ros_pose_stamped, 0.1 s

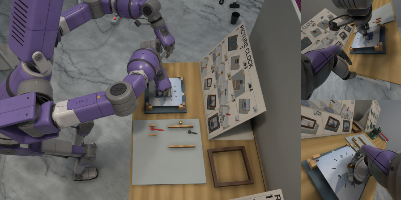R 578 -40 35, 0 0 -100, 24 -97 0, 7, tips 17 31 106, 18 62 108, 7 45 63, -10 43 56. L 616 151 78, 0 -1 -100, -49 87 -1, 16, tips 15 -25 125, 15 -68 125, 6 -43 74, -10 -41 66. Base. Camera 441 -651 1043, 6 50 -86, 98 -18 -4
right_pose: {position: {x: 0.5781, y: -0.0396, z: 0.0354}, orientation: {x: -0.992, y: -0.123, z: -0.001, w: 0.001}}
right_gripper: {position: 0.0073}
right_thumb: {thumb_x: 0.0168, thumb_y: 0.0311, thumb_z: 0.1064}
right_index: {index_x: 0.0182, index_y: 0.0621, index_z: 0.1083}
right_middle: {middle_x: 0.0067, middle_y: 0.0446, middle_z: 0.0629}
right_ring: {ring_x: -0.0099, ring_y: 0.0433, ring_z: 0.0561}
left_pose: {position: {x: 0.6155, y: 0.1510, z: 0.0775}, orientation: {x: -0.255, y: 0.967, z: -0.003, w: 0.000}}
left_gripper: {position: 0.0157}
left_thumb: {thumb_x: 0.0150, thumb_y: -0.0252, thumb_z: 0.1245}
left_index: {index_x: 0.0147, index_y: -0.0683, index_z: 0.1254}
left_middle: {middle_x: 0.0059, middle_y: -0.0434, middle_z: 0.0744}
left_ring: {ring_x: -0.0097, ring_y: -0.0407, ring_z: 0.0660}
base: {forward: 0.0000, left: 0.0000, turn_left: 0.000}

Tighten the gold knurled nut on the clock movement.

right_pose: {position: {x: 0.5812, y: -0.0404, z: 0.0354}, orientation: {x: -0.966, y: -0.260, z: -0.001, w: 0.001}}
right_thumb: {thumb_x: 0.0168, thumb_y: 0.0301, thumb_z: 0.1064}
right_index: {index_x: 0.0181, index_y: 0.0631, index_z: 0.1083}
right_middle: {middle_x: 0.0067, middle_y: 0.0446, middle_z: 0.0628}
right_ring: {ring_x: -0.0099, ring_y: 0.0434, ring_z: 0.0561}
left_pose: {position: {x: 0.6163, y: 0.1509, z: 0.0770}, orientation: {x: -0.255, y: 0.967, z: -0.003, w: 0.000}}
left_gripper: {position: 0.0154}
left_thumb: {thumb_x: 0.0153, thumb_y: -0.0259, thumb_z: 0.1246}
left_index: {index_x: 0.0144, index_y: -0.0680, index_z: 0.1253}
left_middle: {middle_x: 0.0058, middle_y: -0.0436, middle_z: 0.0747}
left_ring: {ring_x: -0.0097, ring_y: -0.0407, ring_z: 0.0661}
